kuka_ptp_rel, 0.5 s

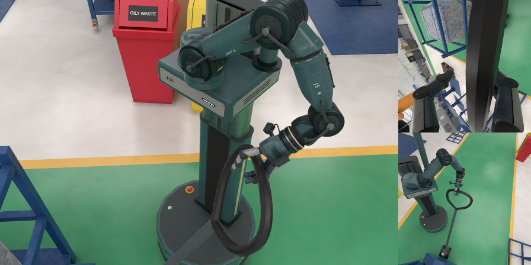R joints -43 -52 40 108 -36 72 -17, 269 327 1216, 60 -45 -66, -44 50 -75, 37, tips 0 -24 122, 10 27 123, -10 27 123. Torso joints 967. Camera 710 577 1876, -52 -45 -73, -67 75 1

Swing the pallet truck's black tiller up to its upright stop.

PTP_REL {A1 -0.69, A2 0.57, A3 0.79, A4 -1.38, A5 0.08, A6 0.71, A7 -0.50}
GRIP(35.3)
SET_thumb({thumb_x 0.0, thumb_y 1.2, thumb_z 0.0})
SET_index({index_x 0.0, index_y -1.5, index_z 0.1})
SET_middle({middle_x 0.0, middle_y -1.0, middle_z 0.0})
